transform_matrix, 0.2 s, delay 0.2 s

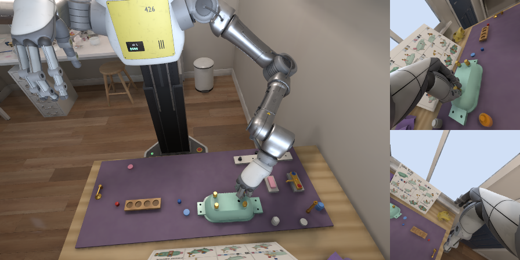R 555 -90 568, 0 0 -100, 100 0 0, 104, tips 9 -10 133, 25 112 135, 7 113 135, -11 113 131. L 610 322 96, 5 -7 -100, -64 76 -8, 3, tips 17 -39 134, 26 -57 136, 7 -61 136, -11 -46 60. Base. Camera 947 163 780, -69 1 -72, 6 100 -5
right matrix: 0.000 1.000 -0.002 0.555 1.000 0.000 -0.002 -0.090 -0.002 -0.002 -1.000 0.568; gripper: 0.104; thumb: 0.009 -0.010 0.133; index: 0.025 0.112 0.135; middle: 0.007 0.113 0.135; ring: -0.011 0.113 0.131
left matrix: -0.765 -0.642 0.050 0.610 -0.644 0.762 -0.068 0.322 0.005 -0.084 -0.996 0.096; gripper: 0.003; thumb: 0.017 -0.039 0.134; index: 0.026 -0.057 0.136; middle: 0.007 -0.061 0.136; ring: -0.011 -0.046 0.060
base: 0.000 0.000 0.000

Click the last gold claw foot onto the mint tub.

left matrix: -0.765 -0.642 0.051 0.610 -0.644 0.762 -0.068 0.322 0.005 -0.085 -0.996 0.092; gripper: 0.000; thumb: 0.014 -0.049 0.130; index: 0.025 -0.053 0.133; middle: 0.006 -0.054 0.132; ring: -0.011 -0.046 0.061
